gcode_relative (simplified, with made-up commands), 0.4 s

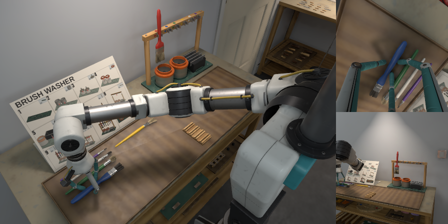R 463 270 17, 0 0 -100, 100 -1 0, 40, tips 0 -26 200, 22 13 199, -23 13 199. Base. Camera -30 386 851, 49 -50 -72, -70 -71 2

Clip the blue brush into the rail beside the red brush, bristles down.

G91 G1 X0.0 Y0.4 Z-0.5 A0.0 B0.0 C0.0 S30.4
M100 (thumb) 0.0 5.6 0.6
M100 (index) -5.0 -3.6 0.4
M100 (middle) 4.4 -2.1 -0.1
